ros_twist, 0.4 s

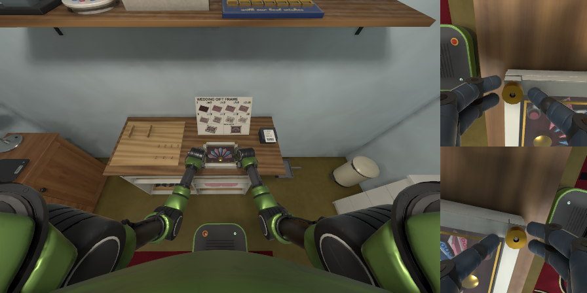R 563 -121 868, -4 -1 -100, -95 -31 4, 31, tips 0 -25 145, 12 23 146, -12 24 147. L 563 118 867, -4 0 -100, 100 -8 -4, 30, tips 0 25 145, 12 -22 146, -12 -23 147. Base. Head 0 57. Camera 128 0 1786, 53 0 -85, 0 -100 0

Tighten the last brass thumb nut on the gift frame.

right_twist: {linear: {x: 0.000, y: 0.000, z: 0.000}, angular: {x: 0.00, y: 0.00, z: 0.20}}
right_gripper: {position: 0.038}
right_thumb: {thumb_x: 0.000, thumb_y: 0.000, thumb_z: 0.000}
right_index: {index_x: 0.000, index_y: -0.003, index_z: 0.000}
right_middle: {middle_x: 0.000, middle_y: 0.000, middle_z: 0.000}
left_twist: {linear: {x: 0.002, y: 0.001, z: 0.000}, angular: {x: 0.00, y: 0.00, z: 0.19}}
left_gripper: {position: 0.037}
left_thumb: {thumb_x: 0.000, thumb_y: 0.000, thumb_z: 0.000}
left_index: {index_x: 0.000, index_y: -0.003, index_z: 0.000}
left_middle: {middle_x: 0.000, middle_y: 0.000, middle_z: 0.000}
cmd_vel: {linear: {x: 0.000, y: 0.000}, angular: {z: 0.000}}
head: {pan: 0.00, tilt: 0.00}
